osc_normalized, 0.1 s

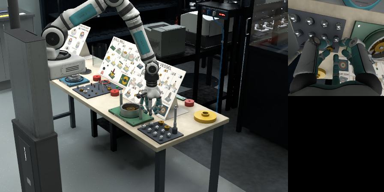R 449 -286 951, 0 0 -100, 73 68 0, 38, tips 0 -30 147, 25 -8 146, 15 21 146, -15 21 146, -25 -8 146. Base. Camera -778 -1733 1855, 58 71 -40, 78 -63 1

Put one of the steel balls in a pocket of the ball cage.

[0.000, -0.004, -0.058, 0.000, 0.000, 0.000, 0.56, 0.000, -0.021, 0.013, 0.054, -0.018, 0.019, 0.032, 0.046, 0.019, -0.032, 0.046, 0.019, -0.052, -0.015, 0.019, 0.000, 0.000, 0.000]
